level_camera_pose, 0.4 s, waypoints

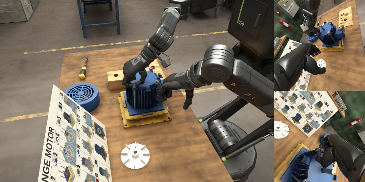R -21 520 659, -3 99 12, -96 0 -27, 2, tips 18 34 106, 18 58 108, 6 45 63, -10 43 56, -22 42 51. L 123 459 502, 0 100 0, 73 0 -69, 59, tips 15 -10 125, 21 -84 126, 4 -84 125, -13 -85 122, -28 -87 109. Base. Camera 702, -1 64 77, 100 1 0
R495630415497599512404500473002t500500500i500500500m500500500r500500500l500500500 L531615376500600500573500431059t500500500i500500500m500500500r500500500l500500500 B500500500

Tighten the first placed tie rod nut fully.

R495630415498599512401500487000t501509496i502490495m500499500r500499500 L531615375500600500573500431060
